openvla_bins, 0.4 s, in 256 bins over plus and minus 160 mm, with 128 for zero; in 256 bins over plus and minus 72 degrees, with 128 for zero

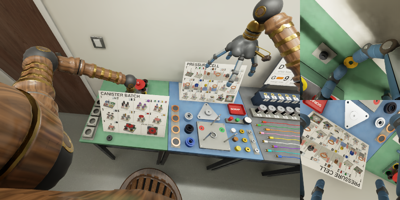R 425 -166 706, 0 57 82, -95 -25 18, 195, tips 0 -110 179, 109 0 179, 0 109 179, -109 0 179. L -122 46 1029, 0 57 82, -6 82 -57, 23, tips 0 21 162, 141 0 162, 0 -22 162, -141 0 162. Base. Camera 1720, 0 -57 -82

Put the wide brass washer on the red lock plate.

128 128 128 128 128 128 255 128 128 128 128 128 128 128 128 128 128 128 128 128 124 121 128 128 128 10 128 128 128 122 128 134 128 128 128 135 128 134 128 128 128
